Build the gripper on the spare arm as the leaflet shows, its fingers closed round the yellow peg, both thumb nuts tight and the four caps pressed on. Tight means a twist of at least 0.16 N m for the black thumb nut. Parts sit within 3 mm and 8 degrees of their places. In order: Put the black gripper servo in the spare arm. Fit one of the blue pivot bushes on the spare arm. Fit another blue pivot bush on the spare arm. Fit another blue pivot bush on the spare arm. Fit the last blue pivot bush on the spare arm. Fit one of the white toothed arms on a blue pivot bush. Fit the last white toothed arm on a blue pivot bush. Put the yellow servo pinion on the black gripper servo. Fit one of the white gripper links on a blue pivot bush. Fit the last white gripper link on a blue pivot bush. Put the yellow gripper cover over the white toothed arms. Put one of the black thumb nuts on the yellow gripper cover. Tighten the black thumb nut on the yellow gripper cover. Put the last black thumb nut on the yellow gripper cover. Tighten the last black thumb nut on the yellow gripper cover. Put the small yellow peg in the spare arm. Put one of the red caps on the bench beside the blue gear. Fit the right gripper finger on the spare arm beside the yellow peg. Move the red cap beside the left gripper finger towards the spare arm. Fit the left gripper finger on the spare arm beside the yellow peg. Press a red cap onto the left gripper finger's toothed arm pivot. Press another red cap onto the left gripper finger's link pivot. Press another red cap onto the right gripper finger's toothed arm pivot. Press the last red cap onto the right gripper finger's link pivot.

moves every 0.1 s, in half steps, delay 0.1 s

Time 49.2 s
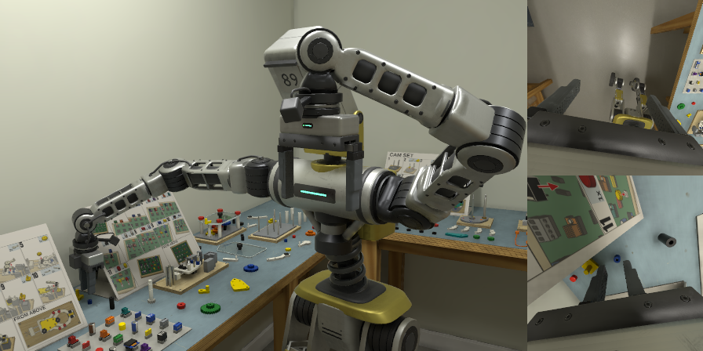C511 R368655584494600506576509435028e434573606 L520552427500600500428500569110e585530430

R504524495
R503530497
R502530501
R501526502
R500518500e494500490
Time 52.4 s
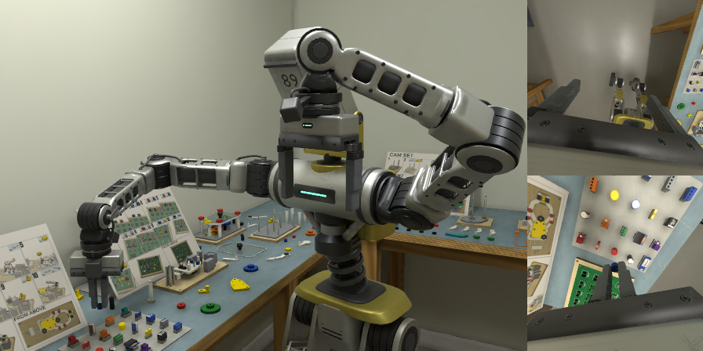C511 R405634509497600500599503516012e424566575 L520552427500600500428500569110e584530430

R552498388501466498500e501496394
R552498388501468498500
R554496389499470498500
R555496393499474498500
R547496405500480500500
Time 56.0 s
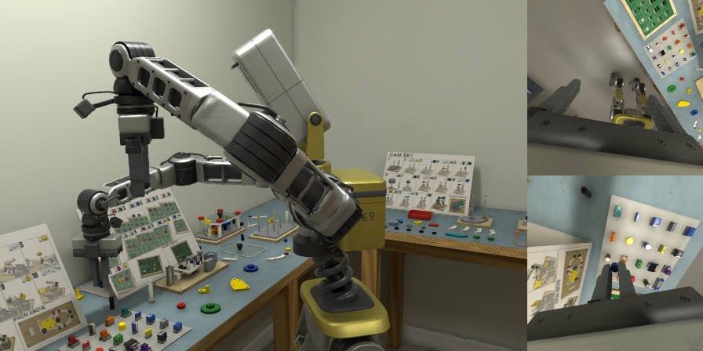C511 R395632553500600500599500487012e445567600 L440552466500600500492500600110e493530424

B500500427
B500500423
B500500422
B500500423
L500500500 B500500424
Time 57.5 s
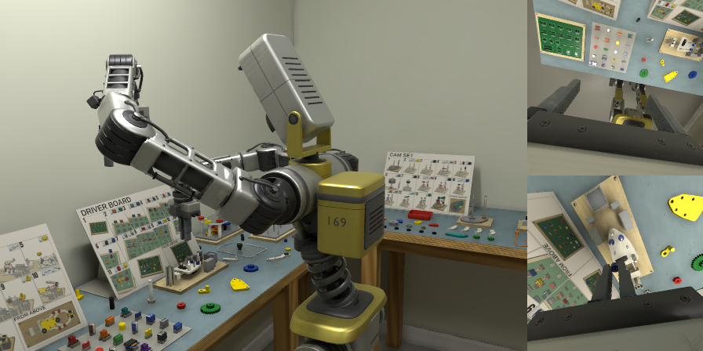C511 R434632632500600500572500431012e505567642 L420552535500600500552500585110e436530473

hold
R498500499
hold
R500500500
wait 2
R500512500
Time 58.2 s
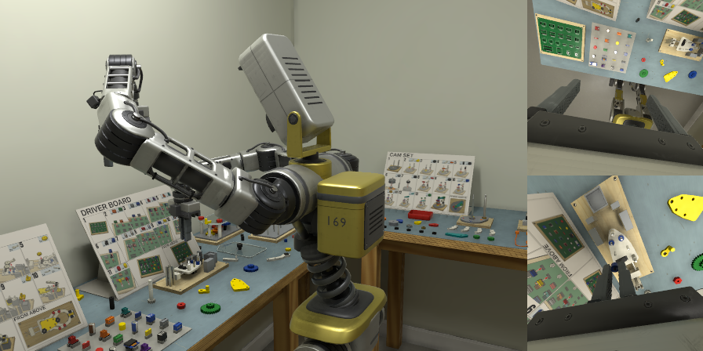C511 R434632632500600500572500431012e505567642 L420552535500600500552500585110e436530473

R498528499500502500500
R496542499
R494548498500504500500
R495540496
R497526497
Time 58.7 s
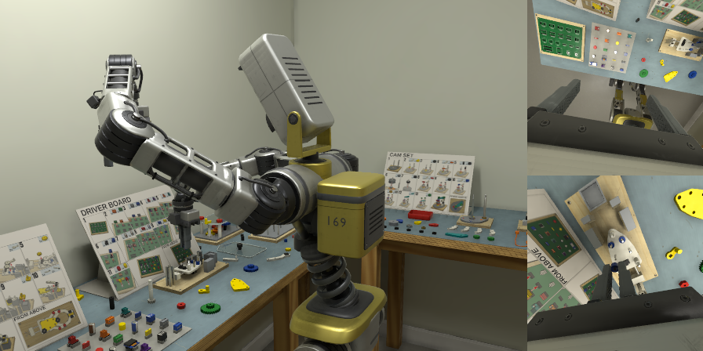C511 R433643631501600500570499429012e503573640 L420552535500600500552500585110e436530473

R499512498
hold
hold
hold
R500504500
R500510500
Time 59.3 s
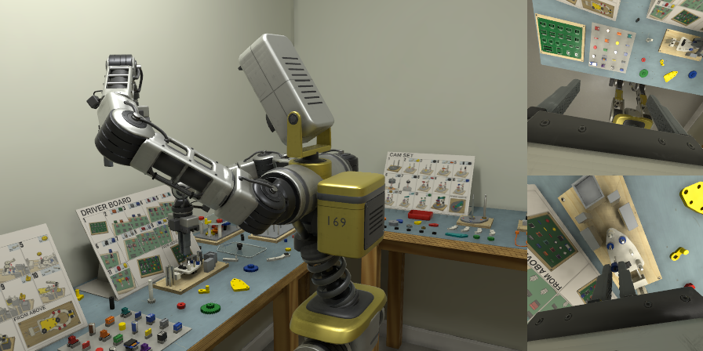C511 R433644631500600500570500429012e502574640 L420552535500600500552500585110e436530473

R502512499
R502512499
R501512498
R501512498
R501512498
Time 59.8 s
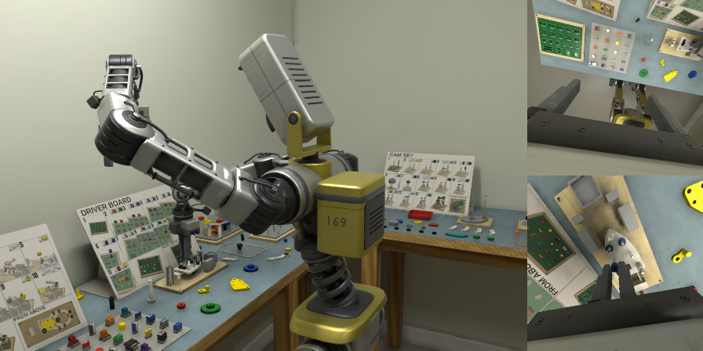C511 R433647631501600500571499429012e502575640 L420552535500600500552500585110e436530473

R501512498
R502512499500500500500
R502512499
R502512499
R502512499
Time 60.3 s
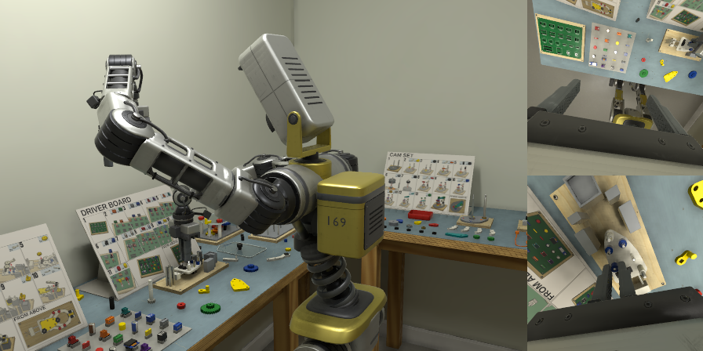C511 R433651631500600500570500429012e502577639 L419552535500600500552500585110e436530473

R502512499
R502512499
R502512499
R501510498
hold
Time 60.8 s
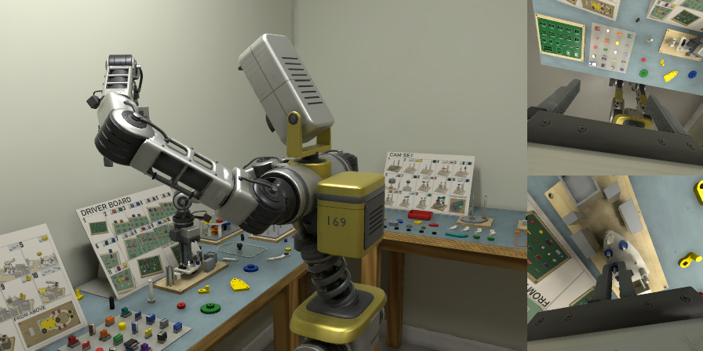C511 R433653631500600500570500429012e502578639 L420552535500600500552500585110e436530473

hold
hold
R502504499500500500515
R502502499500500500505
hold
hold
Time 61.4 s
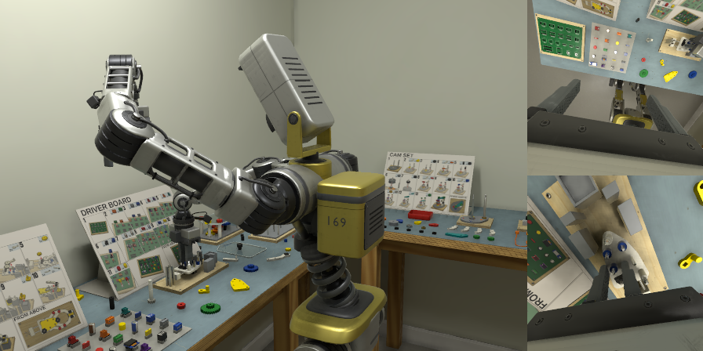C511 R433654631500600500570500429017e502578639 L420552535500600500552500585110e436530473

hold
hold
R500480500
R502458501
R509440505500502500500
R519434514498506499511
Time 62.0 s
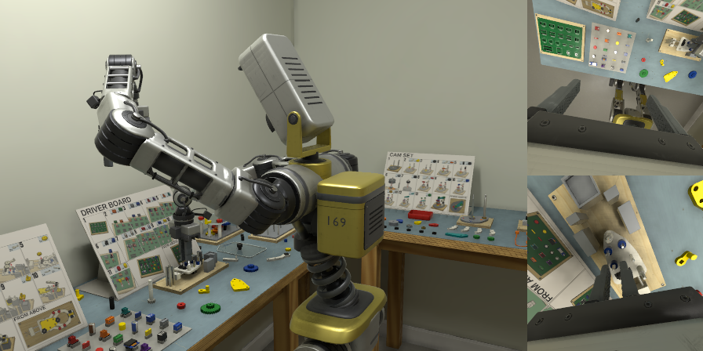C511 R434645631500600500570500429017e504574641 L420552535500600500552500585110e436530473

R541446539498512501500
R563468563499516502500
R573486574499518502500
R574496577498520499500
R573498579498520499500
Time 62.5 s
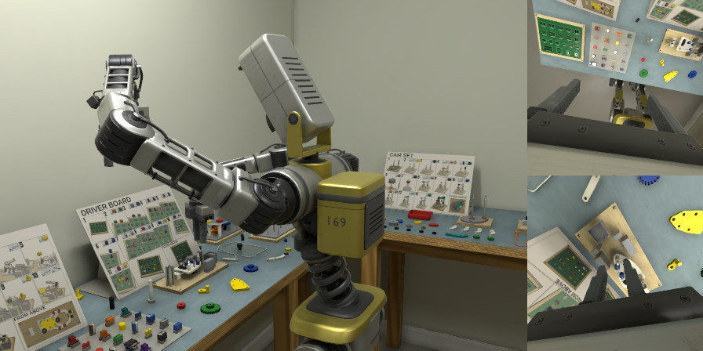C511 R451637648498600499558500419028e522569654 L420552535500600500552500585110e436530473

R574496577498522501500
R575498573498524501500
R574500571499524502500
R576500571499524502500e575492513
R579500572499526502500
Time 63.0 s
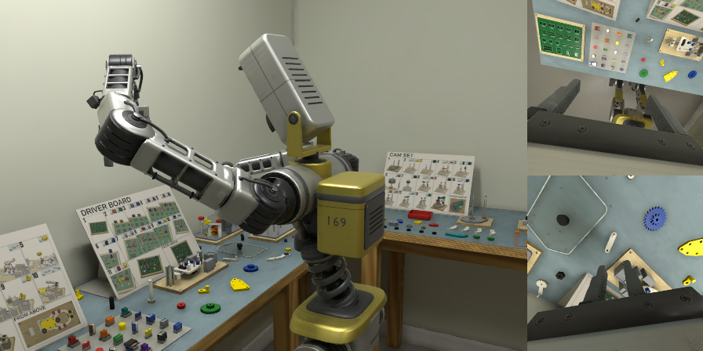C511 R469637666496600499541500409028e544568660 L420552535500600500552500585110e436530473

R575500573499526502500
R571504572499526502500
R569502573499526502500
R571500574499526502500
R575500573499524502500
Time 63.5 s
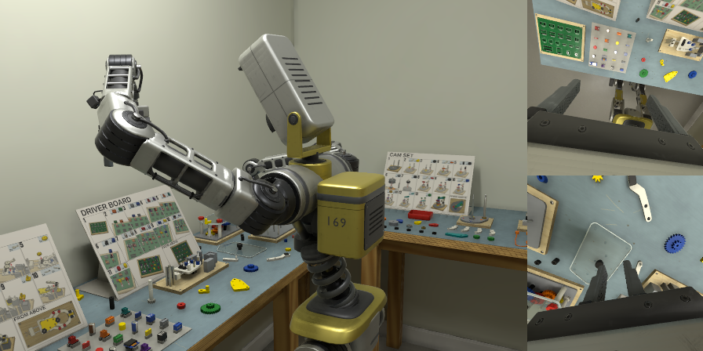C511 R489637687493600499517500401028e560569661 L420552535500600500552500585110e436530473

R579502572499524502500
R579504572499524502500
R578506572501522502500
R574520571501520502500
R565538564501518502500
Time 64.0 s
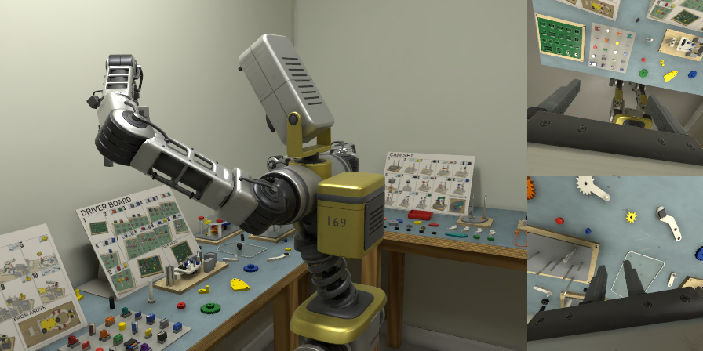C511 R511638707491600500494500400028e569571660 L420552535500600500552500585110e436530473

R545560546501516502500
R522570525500512500500
R505558512500508500500e477512502
R499538504502506501500
R498516501
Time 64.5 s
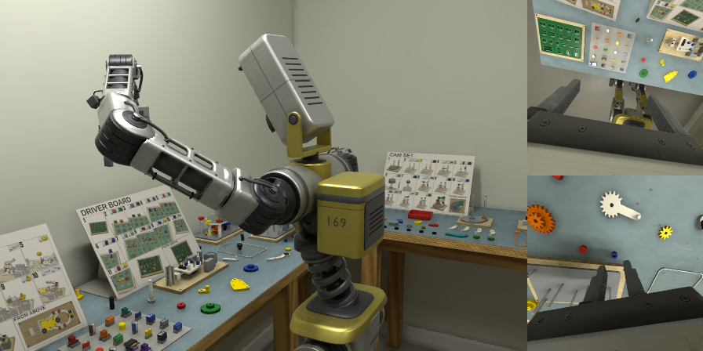C511 R519653716489599501482499402028e565575660 L419552535500600500552500585110e436530473

hold
hold
hold
R501510498
R501522498
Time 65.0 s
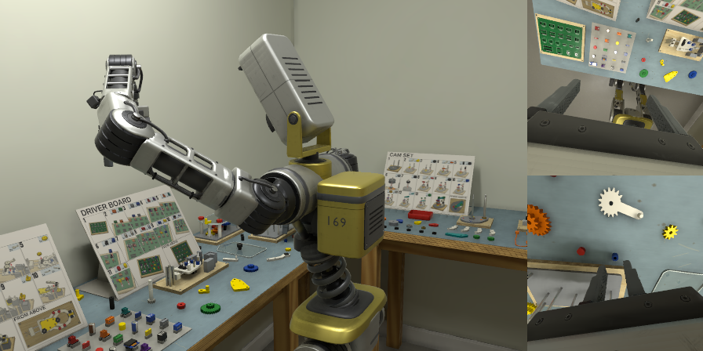C511 R519655716489599502481500402028e565576660 L420552535500600500552500585110e436530473

R499530498
R498532499
R498526499
R498516499
R500506500
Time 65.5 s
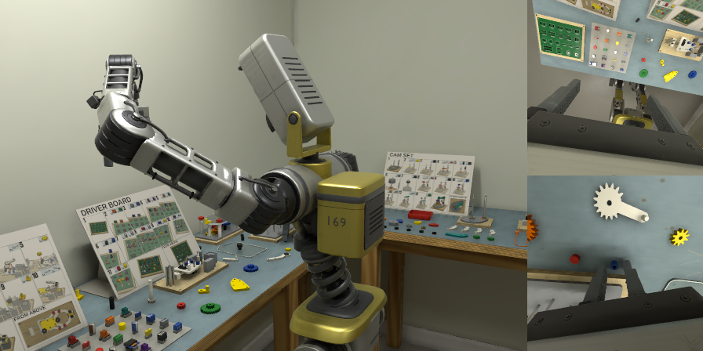C511 R519663716490599502481500402028e562579660 L420552535500600500552500585110e436530473

hold
hold
R500500500500500500472
hold
hold
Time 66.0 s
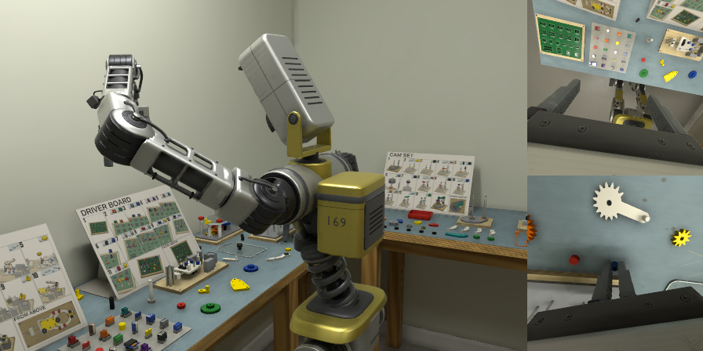C511 R519663716489599502481500402012e562579660 L420552535500600500552500585110e436530473

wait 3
R500480500
R498454499500498500500
R495420495500492500500
R486398484498484499500
R467402462498478499500
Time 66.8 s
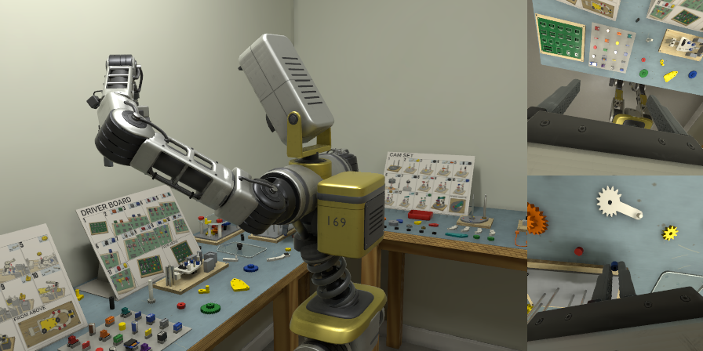C511 R517646714489599501488500401012e568573660 L420552535500600500552500585110e436530473

R448422440501474498500
R431452420501470498500
R418480408498468499500
R414496401498466499500
R414502399498462499500e463492506 Le500500500
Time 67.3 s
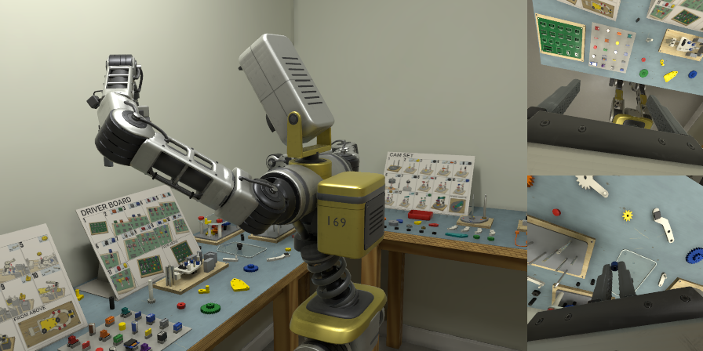C511 R498635692490600499517500401012e567569660 L420552535500600500552500585110e436530473

R417502402498462501500e455490506
R417500404499462502500
R416502408500460500500
R415506412500460500500
R415504410498462499500
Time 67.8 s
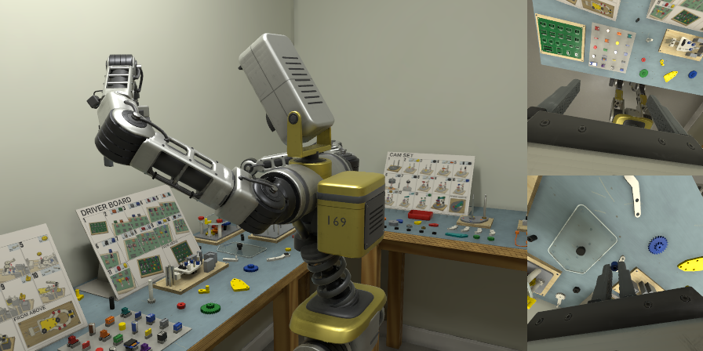C511 R475636666492600495552500415012e550568661 L420552535500600500552500585110e436530473

R414502405499462502500
R414504407499464502500e410494481
R413506411500466500500e403500475
R414504414500468500500e406508465
R421508413499472502500e411508462
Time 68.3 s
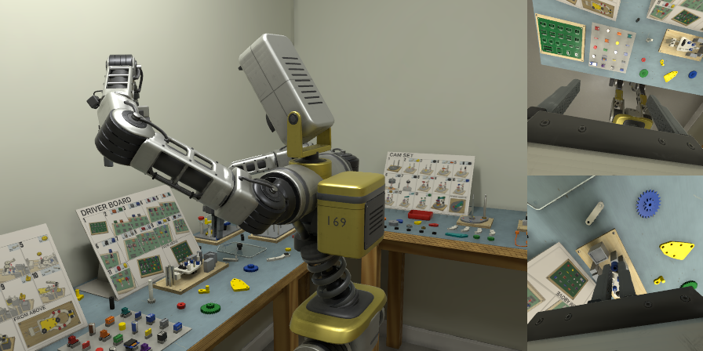C511 R453636642494600492576500435012e524569655 L420552535500600500552500585110e436530473

R435518428499478502500
R451528445500482500500
R472532467499488502500
R489528487499494502500
R499518498
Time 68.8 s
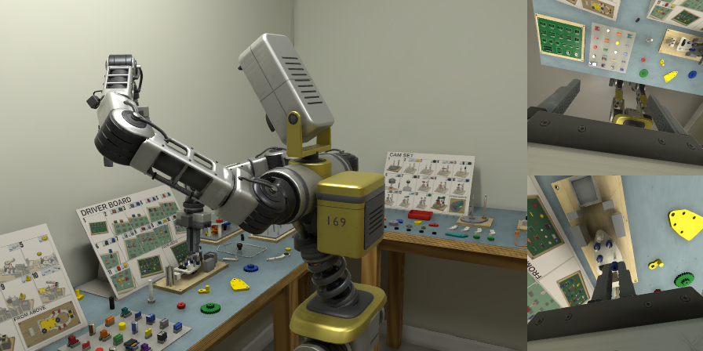C511 R440644627495599491586500450012e511573647 L420552535500600500552500585110e436530473

hold
hold
hold
R500502500
R502506501
R502510501
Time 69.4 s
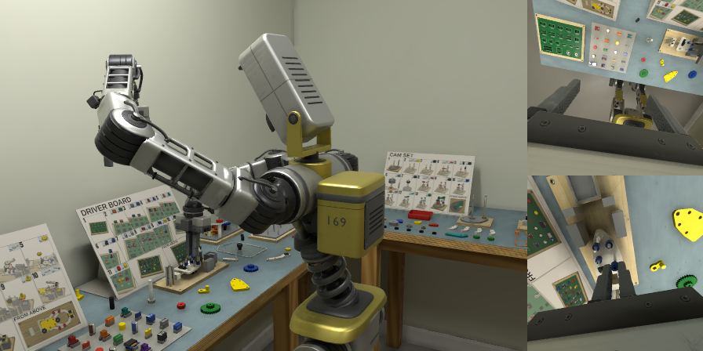C511 R440645627495599491586500450012e511574647 L420552535500600500552500585110e436530473

R502510499
R502508499
R502508501
R502510501
R500510500
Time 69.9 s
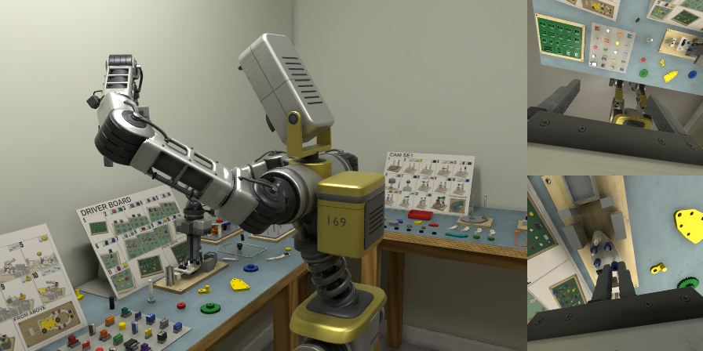C511 R440647627495599491586500450012e511575647 L420552535500600500552500585110e436530473

R501510498
R501510498
R501512498
R501512498
R501512498
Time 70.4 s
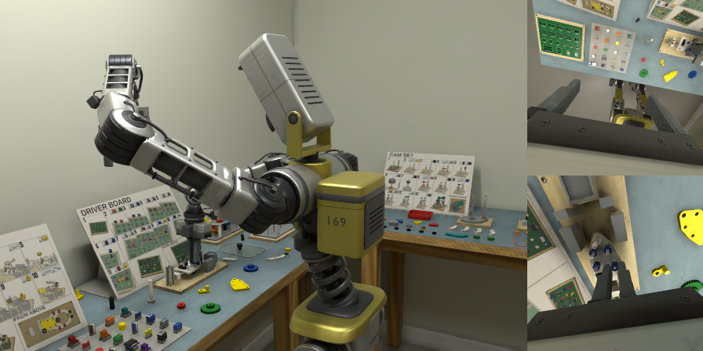C511 R440650627495599491586500449012e511576647 L420552535500600500552500585110e436530473

R501512498
R502512501
R502508501
hold
hold
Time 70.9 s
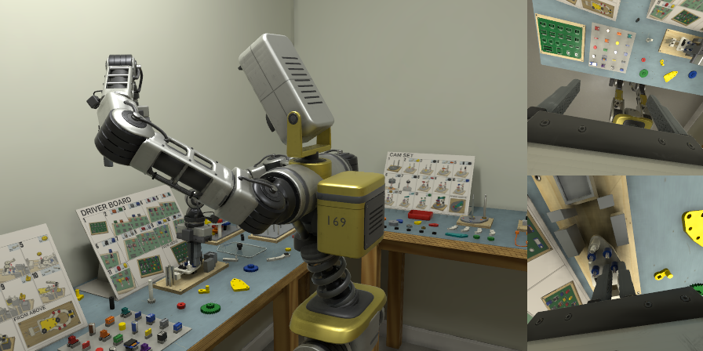C511 R440653627494599491586500450012e511578646 L420552535500600500552500585110e436530473

R502500499500500500514
R501500498500500500506
R500500500
hold
hold
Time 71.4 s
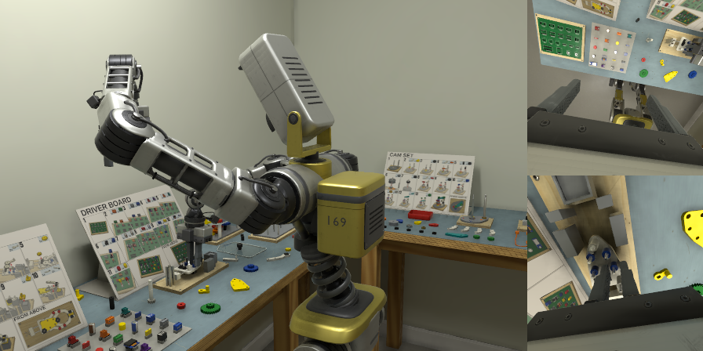C511 R440653626495599491586500450018e511578646 L420552535500600500552500585110e436530473

hold
R500480500
R502456501
R509438507
R520432516501500498511
R545446538501502498500
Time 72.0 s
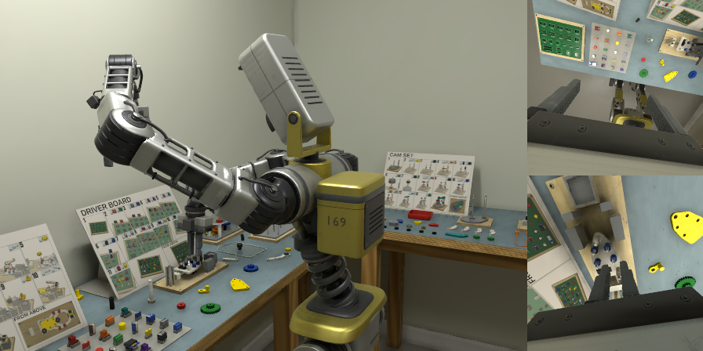C511 R443640628495599491586500449019e514571649 L420552535500600500552500585110e436530473

R567468558502504499500
R579486568502504499500
R582496564501504498500
R582500563501504498500e582492525
R582502563502506499500e584488519
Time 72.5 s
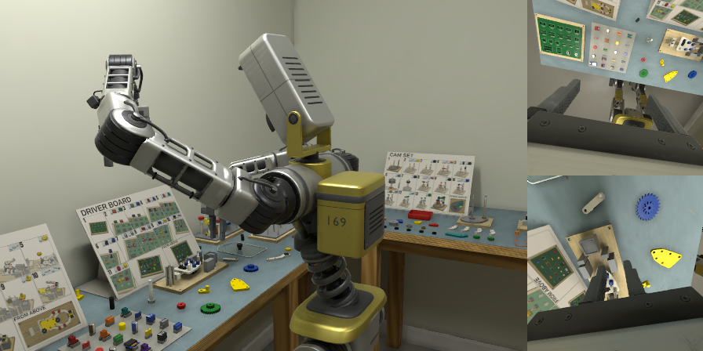C511 R463636646495600493584500446029e536568659 L420552535500600500552500585110e436530473

R582502563503506497500e579496514
R582502563503506497500
R582502564502506499500
R582500564501504498500
R580500562501504496500
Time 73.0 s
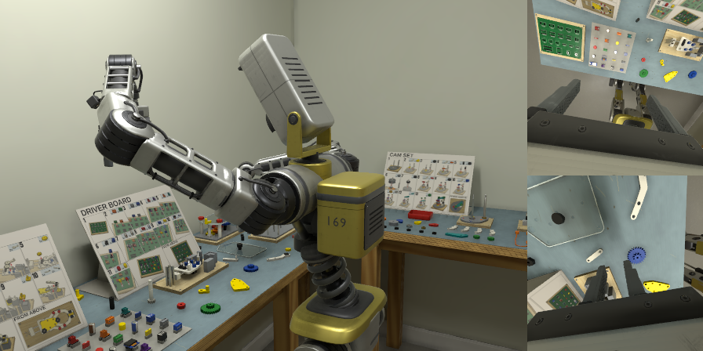C511 R489636665497600495581500441029e559568661 L420552535500600500552500585110e436530473

R579502560503506497500
R582502563503506497500
R586498564503506497500
R588498564502506499500
R588498564502506499500
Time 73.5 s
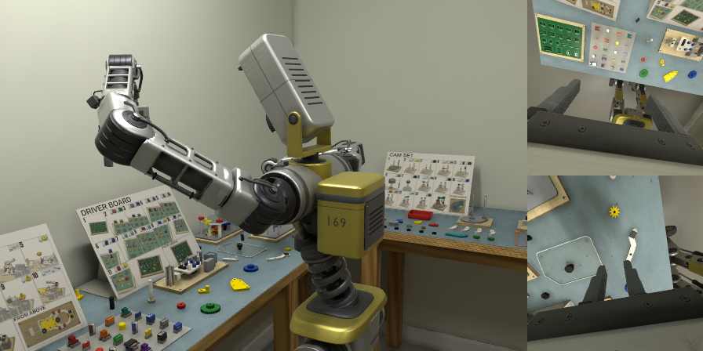C511 R512636683498600498577500437029e577569658 L420552535500600500552500585110e436530473

R585502567502506499500
R578510570502506499500
R572528562503504497500
R565548551503504497500
R545562533
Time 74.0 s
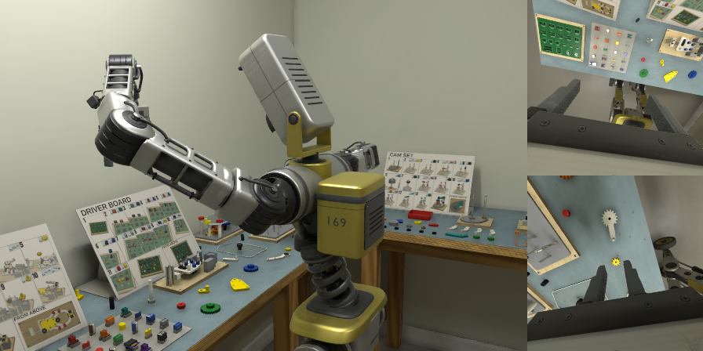C511 R532644699500600500574500433029e585571654 L420552535500600500552500585110e436530473

R526564520501502498500
R508550508
R499534502502502501500
R498518499
hold
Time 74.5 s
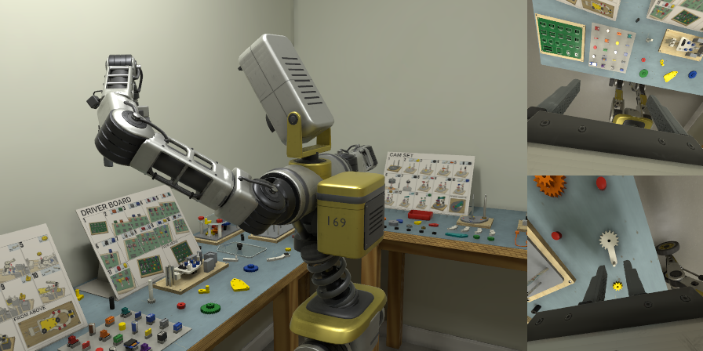C511 R534654701500600500574500432029e583572656 L420552535500600500552500585110e436530473

R500500500
hold
R500502500
R499512502500502500500
R501526504500504500500
R501534504e483500510
R501534502
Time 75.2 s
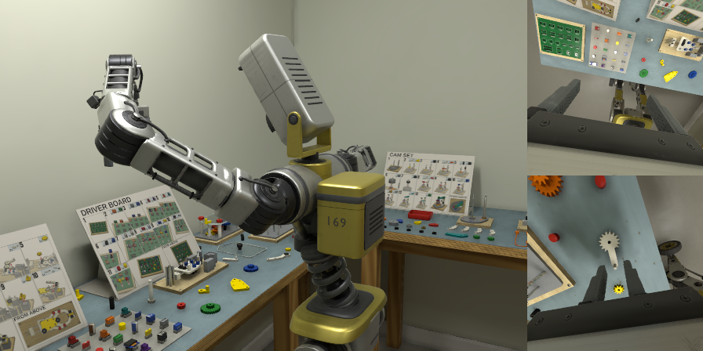C511 R534659702500600500572500431029e581573656 L420552535500600500552500585110e436530473

R498526501500500500500
R500520500
hold
R500502500
R500500500500500500471
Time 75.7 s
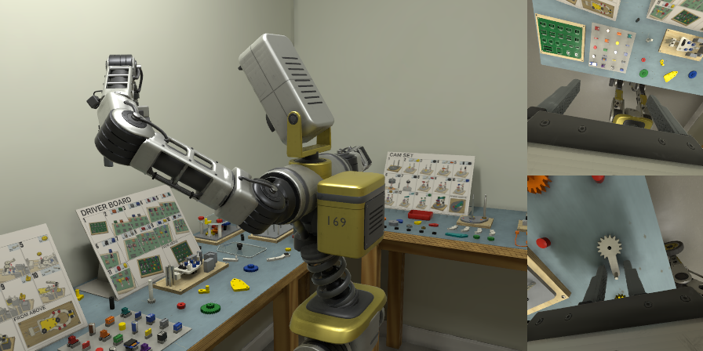C511 R534664702500600500572500431029e578573657 L420552535500600500552500585110e436530473

hold
hold
hold
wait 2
R502482501
R502458501500496500500
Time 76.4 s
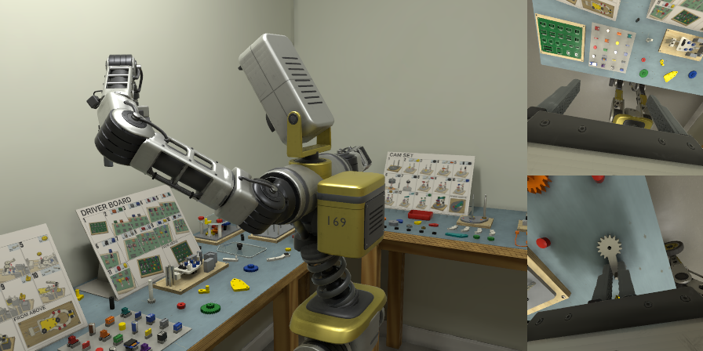C511 R534661702500600500573500431011e579573657 L419552535500600500552500585110e436530473

R494424498500476500500
R485398494500454500500
R474392489500438500500
R464402481498430499500
R450424469498426499500
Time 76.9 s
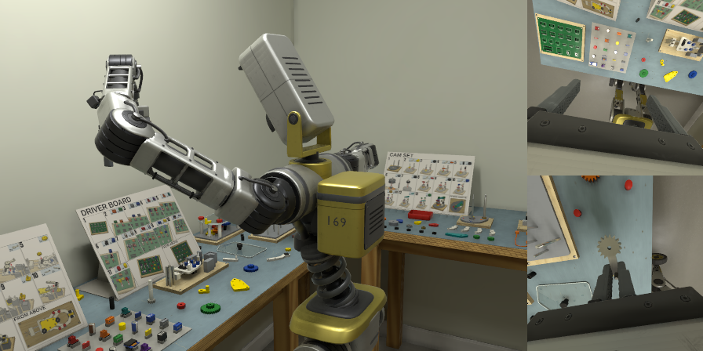C511 R529637699500600500595500469011e584570655 L420552535500600500552500585110e436530473

R437444459500424500500
R430466453500424500500
R426486452500426500500
R428498455500426500500e454488514 Le499500502
R431500458498426499500
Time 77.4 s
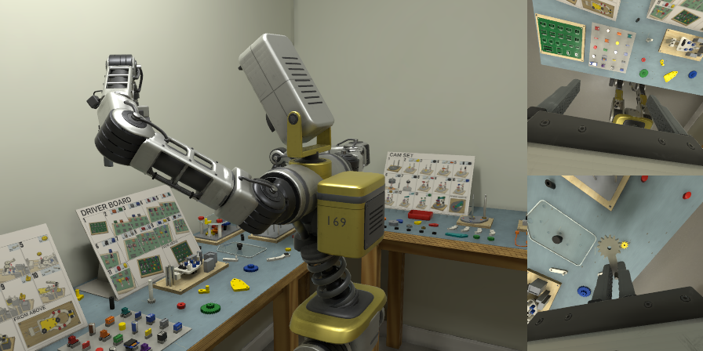C511 R508628686500600500588500547011e576568658 L420552535500600500552500585110e436530473

R430498460500428500500
R432500460500428500500
R436500461500426500500
R437500464499426502500
R437500464499426502500
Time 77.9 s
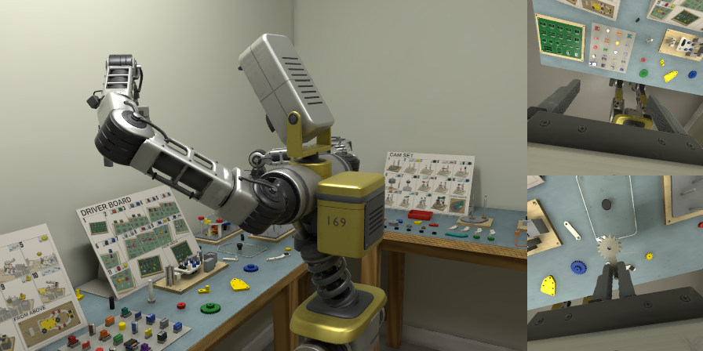C511 R491628676500600500543500590011e562566661 L420552535500600500552500585110e436530473

R436502463500426500500
R436500463500426500500
R436500461500426500500e438490497
R435502459500426500500
R431500458499426502500
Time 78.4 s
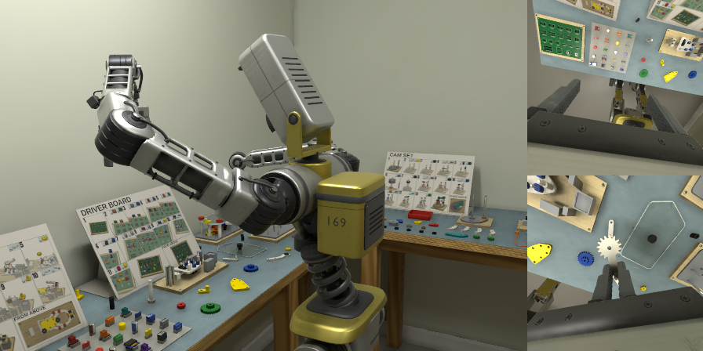C511 R471629664500600500466500594011e545565660 L420552535500600500552500585110e436530473

R431500458500428500500
R431498458500428500500
R429498457499426502500
R425498458499426502500
R420500453500426500500
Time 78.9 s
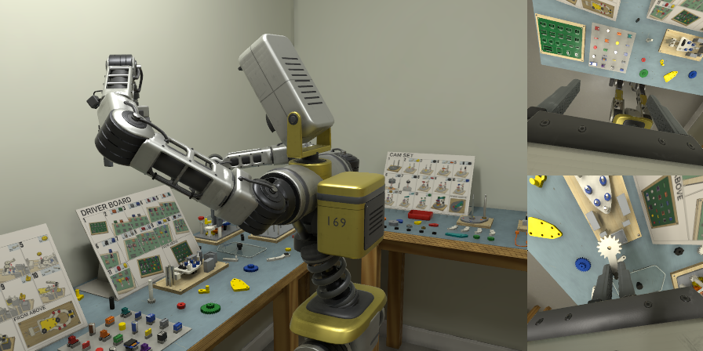C511 R453628653500600500417500555011e525566655 L420552535500600500552500585110e436530473

R420504446500428500500
R425508450502438501500
R433508458501450502500
R454514471499464502500
R475518485500478500500
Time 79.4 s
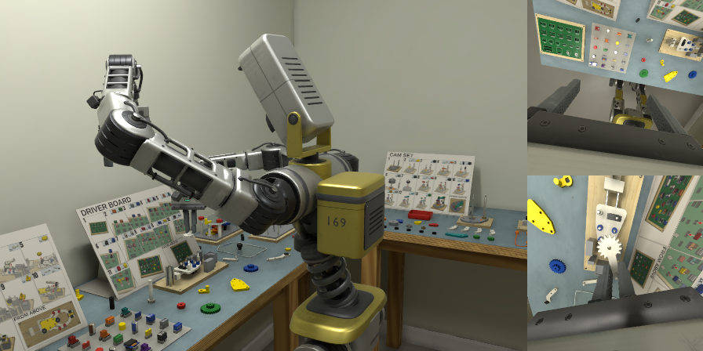C511 R435631641500600500400500504011e507569644 L419552535500600500552500585110e436530473

R491512495
hold
hold
hold
R500514500
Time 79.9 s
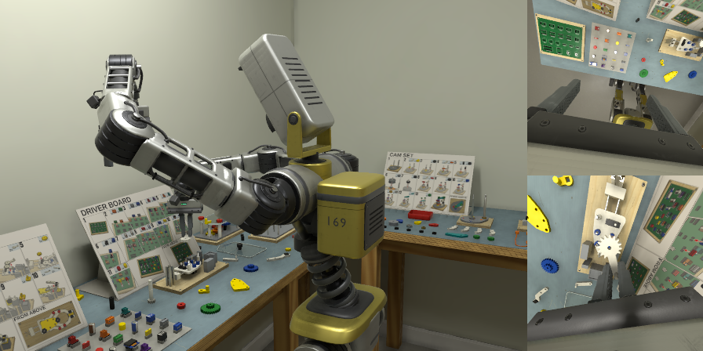C511 R434632640500600500400500501011e505570643 L420552535500600500552500585110e436530473

R500530500
R502544501498500501500
R501550502
R501542502498500499500
R498526501
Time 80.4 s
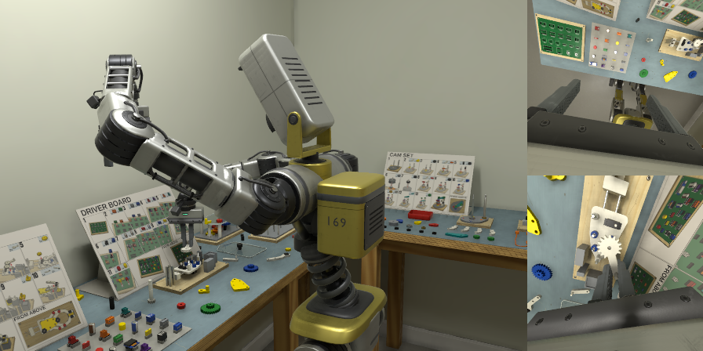C511 R434644641500600498400500501011e505575642 L420552535500600500552500585110e436530473

R498512501
hold
hold
R500500500
R501504498
R499510496500498500500
